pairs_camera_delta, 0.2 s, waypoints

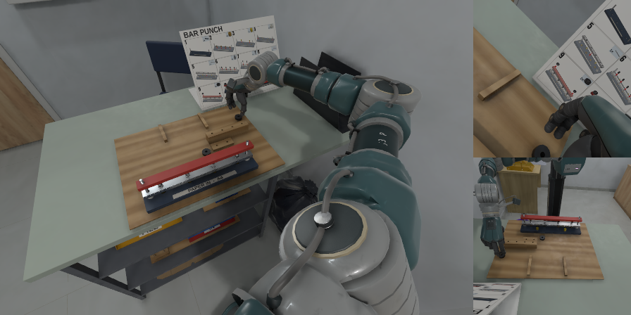R 1 -184 787, 0 66 76, -61 -60 52, 44, tips 14 17 124, 24 76 126, 6 76 125, -10 40 66, -21 39 59. Base. Camera 1348, 0 -65 -76

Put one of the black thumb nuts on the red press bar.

position x=+5 y=+4 z=+24 rotation rx=+0.4 ry=-0.3 rz=-0.4 grip=-1 thumb thumb_x=+0 thumb_y=+0 thumb_z=+0 middle middle_x=+0 middle_y=-1 middle_z=+0 ring ring_x=+0 ring_y=+0 ring_z=+0 little little_x=+0 little_y=+0 little_z=+0 | base forward=+0 left=+0 turn_left=+0.0
